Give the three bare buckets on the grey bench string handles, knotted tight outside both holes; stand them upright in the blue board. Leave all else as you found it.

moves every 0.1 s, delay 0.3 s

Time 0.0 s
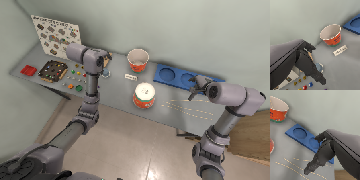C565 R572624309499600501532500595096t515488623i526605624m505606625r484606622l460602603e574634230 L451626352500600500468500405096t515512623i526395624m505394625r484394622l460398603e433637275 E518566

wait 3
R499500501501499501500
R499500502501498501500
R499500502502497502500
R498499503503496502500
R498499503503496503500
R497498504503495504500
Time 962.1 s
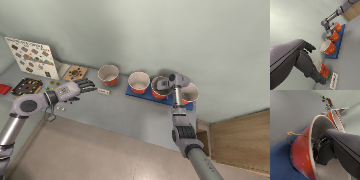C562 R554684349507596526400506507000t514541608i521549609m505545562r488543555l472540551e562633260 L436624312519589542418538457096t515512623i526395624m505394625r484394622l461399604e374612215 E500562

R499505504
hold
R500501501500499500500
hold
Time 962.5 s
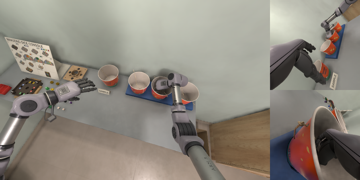C562 R554686351507596528400507501000t514541608i521549609m505545562r488543555l472540551e561631262 L436624312519589542418538457096t515512623i526395624m505394625r484394622l461399604e374612215 E500562

R500500500500500500500
hold
Rt502504498i500496497m500500501r500499501
Rt501499499i500502499m500499505r500498504l500499503
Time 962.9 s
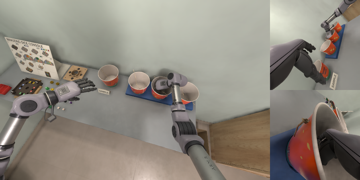C562 R554687352507596529400507500000t514541608i521549609m505545562r488543555l472540551e561630263 L436624312519589542418538457096t515512623i526395624m505394625r484394622l461399604e374612215 E500562

Rt501493500i501509500m500501507r500499507l500499505
Rt501491500i501511500m500499509r500498509l501498507
Rt501491500i501511500m500499508r500498507l500498506
Rt500496500i500505500m500499504
Rm500500502
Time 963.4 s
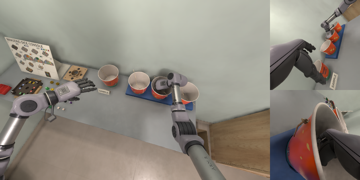C562 R554687352507596529400507500000t515536608i522556609m505545569r488542562l473539556e561630263 L436624312519589542418538457096t515512623i526395624m505394625r484394622l461399604e374612215 E500562

hold
R500500499
hold
hold
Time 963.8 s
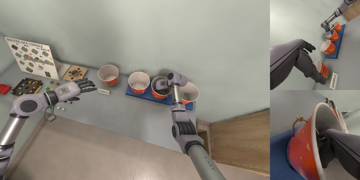C562 R554687352507596529400507500006t515532608i522561609m505544574r489540566l473537560e561630263 L436624312519589542418538457096t515512623i526395624m505394625r484394622l461399604e374612215 E500562

hold
hold
R501500499
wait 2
R500498499
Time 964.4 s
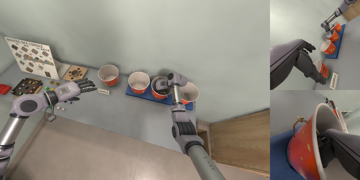C562 R554687352507596529400507500005t515532608i522561609m505544574r489540566l473537560e561630263 L436624312519589542418538457096t515512623i526395624m505394625r484394622l461399604e374612215 E500562

R500496498
R500490496500501500500
R500482494499503500500
R500473494498505501500
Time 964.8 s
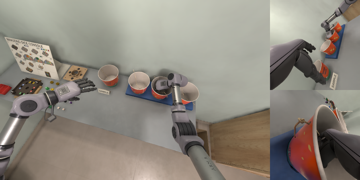C562 R554686351507596528400507500005t515532608i522561609m505544574r489540566l473537560e562631262 L436624312519589542418538457096t515512623i526395624m505394625r484394622l461399604e374612215 E500562

R500464494497508502500
R501458495497508502500
R502456493497507501500
R504456491498505500500
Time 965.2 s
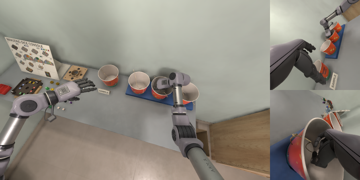C562 R554675348508596526400506508005t515532608i522561609m505544574r489540566l473537560e562633259 L436624312519589542418538457096t515512623i526395624m505394625r484394622l461399604e374612215 E500562

R507458488499503500500
R511462483501504500500t500496500i500503500
R516467477501507500500t500493501i501507501
R519473473502510500500t500490501i501510500
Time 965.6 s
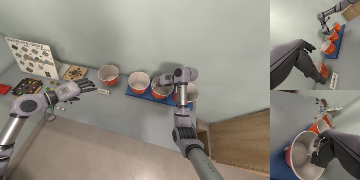C562 R555657344509597523401506515005t515532608i522561609m505544574r489540566l473537560e563634258 L436624312519589542418538457096t515512623i526395624m505394625r484394622l461399604e374612215 E500562

R522477470502512499500t500490500i501511500
R524478468502513499500t500490501i501511501
R524479468502513499500t500488505i501511506
R525478469503513499500t500488510i501511510
